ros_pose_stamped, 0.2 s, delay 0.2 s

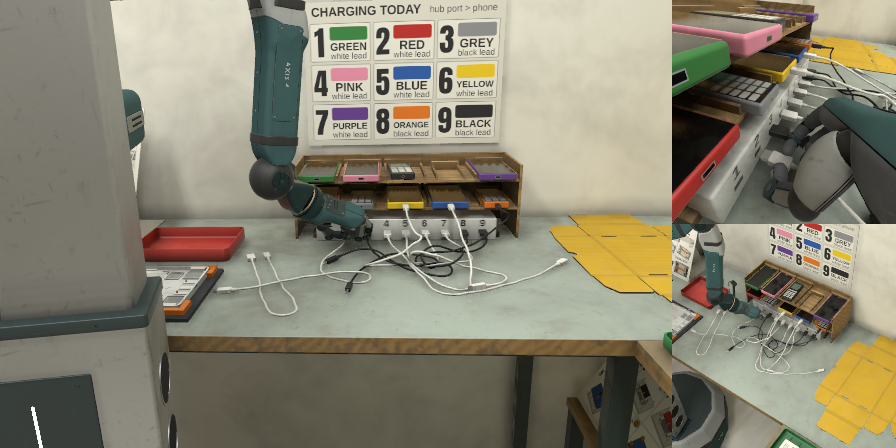R 294 -435 831, 58 -15 -80, -24 -97 2, 5, tips 18 33 106, 19 60 108, 7 46 62. Base. Camera -742 -263 1178, 95 -14 -29, -15 -99 -3
pose: {position: {x: 0.2941, y: -0.4349, z: 0.8312}, orientation: {x: 0.943, y: -0.110, z: 0.311, w: 0.045}}
gripper: {position: 0.0047}
thumb: {thumb_x: 0.0183, thumb_y: 0.0331, thumb_z: 0.1061}
index: {index_x: 0.0185, index_y: 0.0598, index_z: 0.1079}
middle: {middle_x: 0.0065, middle_y: 0.0458, middle_z: 0.0625}
base: {forward: 0.0000, left: 0.0000, turn_left: 0.000}

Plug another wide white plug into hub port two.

pose: {position: {x: 0.2985, y: -0.4377, z: 0.8316}, orientation: {x: 0.944, y: -0.106, z: 0.311, w: 0.044}}
gripper: {position: 0.0000}
thumb: {thumb_x: 0.0183, thumb_y: 0.0401, thumb_z: 0.1023}
index: {index_x: 0.0196, index_y: 0.0516, index_z: 0.1031}
middle: {middle_x: 0.0065, middle_y: 0.0458, middle_z: 0.0626}
